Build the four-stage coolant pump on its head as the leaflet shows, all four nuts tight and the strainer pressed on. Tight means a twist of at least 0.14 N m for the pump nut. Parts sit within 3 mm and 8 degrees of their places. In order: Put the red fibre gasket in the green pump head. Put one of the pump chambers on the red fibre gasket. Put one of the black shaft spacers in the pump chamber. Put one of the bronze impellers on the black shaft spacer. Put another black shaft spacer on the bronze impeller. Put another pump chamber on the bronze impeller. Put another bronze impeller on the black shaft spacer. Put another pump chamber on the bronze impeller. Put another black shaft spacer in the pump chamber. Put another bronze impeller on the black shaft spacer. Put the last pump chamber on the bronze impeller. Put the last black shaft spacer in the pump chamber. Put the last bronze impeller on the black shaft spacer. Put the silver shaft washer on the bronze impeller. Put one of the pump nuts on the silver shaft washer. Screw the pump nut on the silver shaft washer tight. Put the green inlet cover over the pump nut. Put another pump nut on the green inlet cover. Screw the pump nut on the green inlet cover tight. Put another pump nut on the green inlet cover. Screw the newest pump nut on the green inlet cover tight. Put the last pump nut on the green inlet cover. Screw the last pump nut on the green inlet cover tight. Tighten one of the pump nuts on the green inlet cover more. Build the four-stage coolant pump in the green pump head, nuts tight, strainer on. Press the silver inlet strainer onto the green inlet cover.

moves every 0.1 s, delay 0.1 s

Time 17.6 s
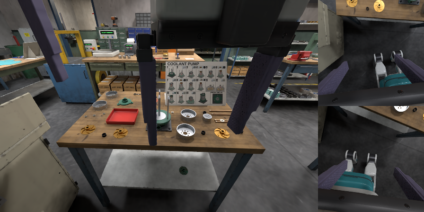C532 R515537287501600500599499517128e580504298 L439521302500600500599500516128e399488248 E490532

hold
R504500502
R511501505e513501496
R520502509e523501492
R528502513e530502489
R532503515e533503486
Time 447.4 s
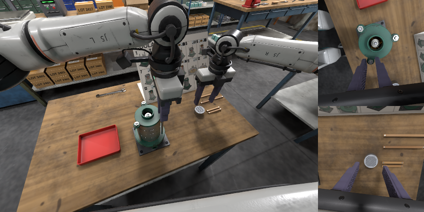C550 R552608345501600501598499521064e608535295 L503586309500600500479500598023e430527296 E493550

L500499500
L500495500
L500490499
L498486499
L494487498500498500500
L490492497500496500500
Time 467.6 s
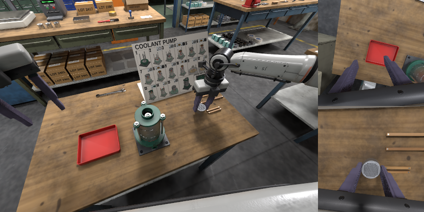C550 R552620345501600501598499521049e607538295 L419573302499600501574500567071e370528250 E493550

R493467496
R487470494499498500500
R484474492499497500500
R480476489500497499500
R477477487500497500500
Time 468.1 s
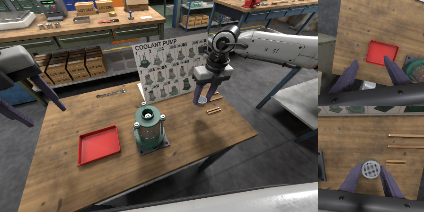C550 R547604342501600500597499523049e606532296 L419575302499600501574500567071e370529250 E493550

R476477487500497500500
R476478488500497500500
R475478487499497500500
R475477486499497500500
R475477486500497500500e485486506
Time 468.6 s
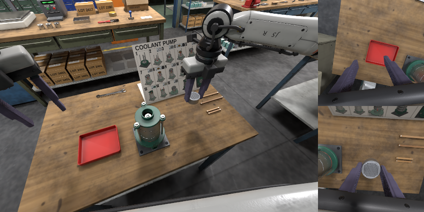C550 R533590334501600500596499529049e598525301 L419575302499600501574500567071e370528250 E493550

R475478487500497500500
R475481487499497500500
R474484487499497501500
R473489486
R471494484
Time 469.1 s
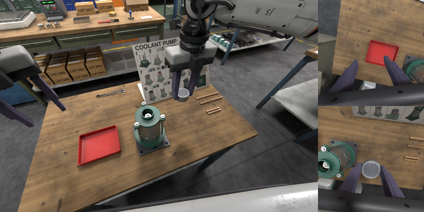C550 R520580328501600500594499534049e590520303 L419575302499600501574500567071e370528250 E493550

R470499483e476493506
R469502483
R469502483
R470501483
R472501484
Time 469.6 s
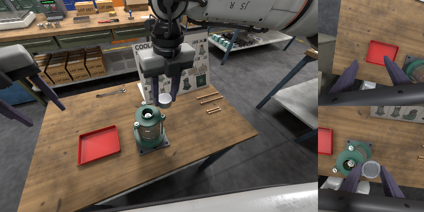C550 R502579318501600500594499535049e574516307 L419574302499600501574500567071e370528250 E493550

R475501485
R481501489
R486502492
R492501496
hold
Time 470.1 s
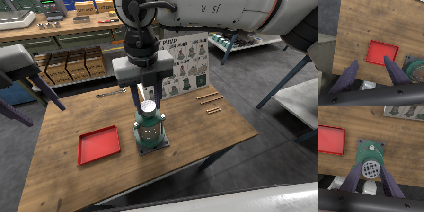C550 R491579311501600500594499535049e566516308 L419574302499600501574500567071e370528250 E493550

hold
hold
R501501500
R501502500
R501503500
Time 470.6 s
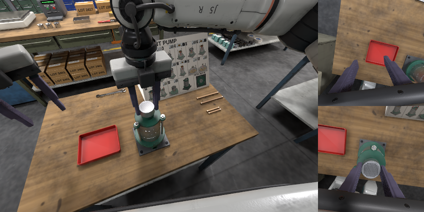C550 R491580311501600500594500535049e566516309 L419574302499600501574500567071e370528250 E493550

R501503500
hold
hold
hold
R499500500
hold
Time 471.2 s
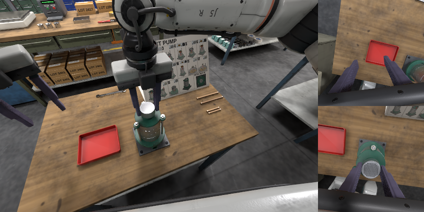C550 R491581311501600500594499535049e566517309 L419574302499600501574500567071e370528250 E493550

R499501500
hold
R500502500
R500503500
hold
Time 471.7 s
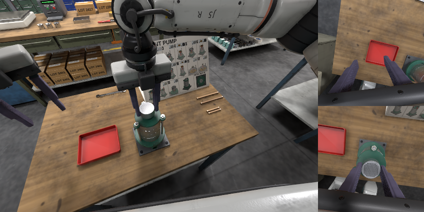C550 R490582311501600500594499535049e565517309 L419574302499600501574500567071e370528250 E493550

hold
hold
R500500500501500500490
hold
R500501500
R500502500
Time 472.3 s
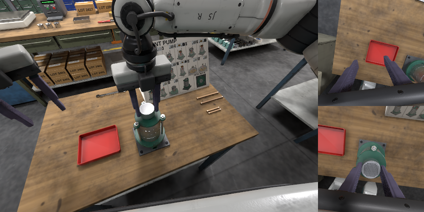C550 R490582311501600501594499535049e565517309 L419574302499600501574500567071e370528250 E493550

R500503500
R500503500
R500503500
R500503500
R500503500
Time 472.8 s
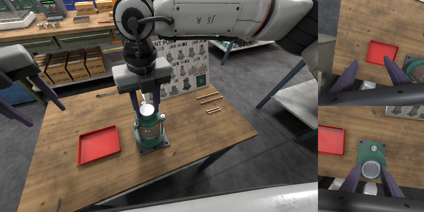C550 R490583311501600501594499535049e565518309 L419574302499600501574500567071e370528250 E493550

R500503500
R500503500
R500503500
R500504500
R500505500
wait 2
R500507500
R500508500
R500510500
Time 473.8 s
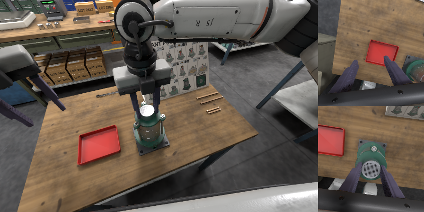C550 R490584312501600501594499535049e565519309 L419574302499600501574500567071e369528250 E493550

R500512500
R500513500
R500514500
hold
hold
hold
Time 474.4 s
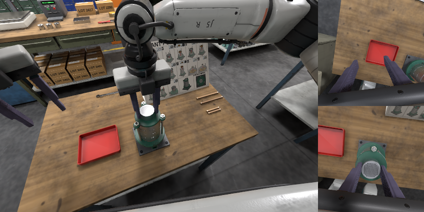C550 R490585312500600502594499534049e565519310 L419574302499600501574500567071e369528251 E493550

R500510500
R500507500
R500504500
R500502500e499497499
R500500500
R500499500
R500498500
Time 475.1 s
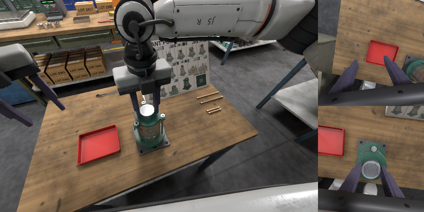C550 R491584311500600501594499534049e566517309 L419573302499600501574500567071e370528250 E493550

hold
R500497500 L500500500
hold
hold
R500501500
R500503500499500500514
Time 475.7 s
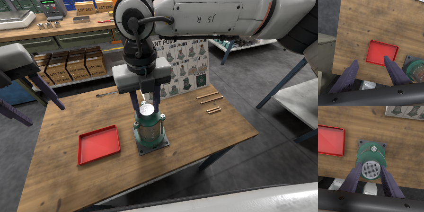C550 R490583312501600501594499535049e566517309 L419573302499600501574500567071e370528250 E493550

R500502500499500500509
hold
hold
hold
hold
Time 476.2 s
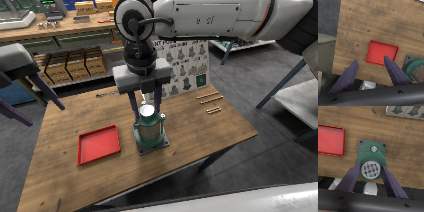C550 R490584312501600500594500535058e565517309 L419574302499600501574500567071e370528250 E493550

R500499499
R500494499
R500487500
R503480501
R507478504501501500503
R517483508
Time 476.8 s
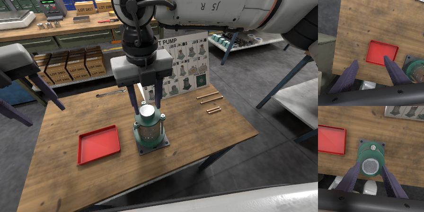C550 R492576312501600501594499534058e567514308 L419574302499600501574500567071e370528250 E493550

R525490511500502500505
R530493512499503500500
R530494511
R529494510500502499500
R529494510500503499505
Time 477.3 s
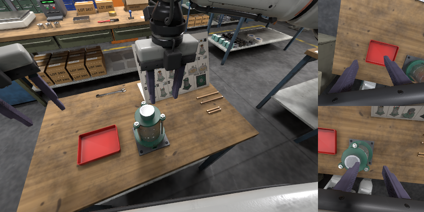C550 R507572318500600500595499530063e581514305 L419574302499600501574500567071e370528250 E493550

R530494510500503499500e524498491
R531494510500502500500
R530494510500502500500
R529494511500503499504
R529494512500503499500
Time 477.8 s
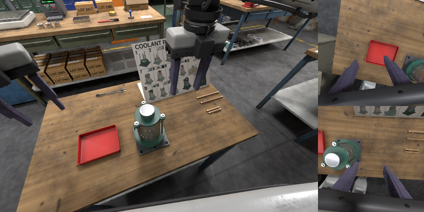C550 R524568324501600500597499525072e594514300 L419573302499600501574500567071e370528250 E493550

R529494513
R527494511500502500500
R523494508500502500503
R517496506500502499500e510497493
R512498504
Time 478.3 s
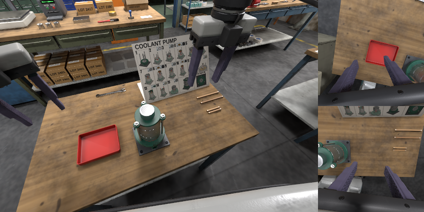C550 R537565329500600500598500522075e601516296 L419573302499600501574500567071e370528250 E493550

R507499502
hold
hold
hold
hold
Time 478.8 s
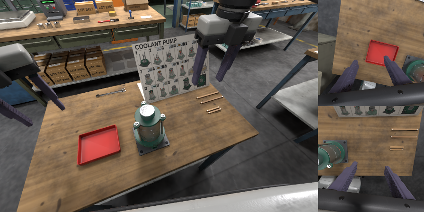C550 R539565329501600500598499521075e603515295 L419574302499600501574500567071e370528250 E493550

hold
hold
hold
hold
hold
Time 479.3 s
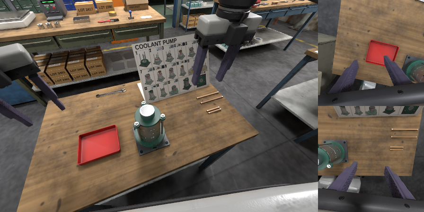C550 R539565329501600500598499521075e603515295 L419574302499600501574500567071e370528250 E493550

done
